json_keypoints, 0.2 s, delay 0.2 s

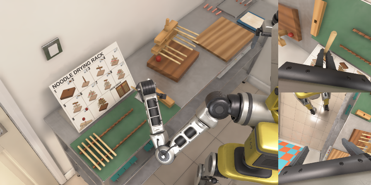R 340 29 444, 0 0 -100, 0 100 0, 110. L 216 538 160, 47 16 -87, -83 42 -38, 9. Base. Camera -570 426 1253, 58 10 -81, 17 -99 0
{"right": {"points": [340.3, 28.8, 564.5, 340.4, -36.1, 444.4, 340.4, 93.9, 444.5]}, "left": {"points": [159.5, 519.0, 263.8, 204.4, 543.8, 154.4, 228.2, 531.7, 165.2]}, "base": [0.0, 0.0, 0.000]}

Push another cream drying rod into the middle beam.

{"right": {"points": [340.1, 28.7, 564.9, 340.1, -36.2, 444.8, 340.1, 93.8, 444.9]}, "left": {"points": [236.5, 470.6, 281.3, 299.8, 488.7, 180.5, 315.2, 481.4, 190.8]}}
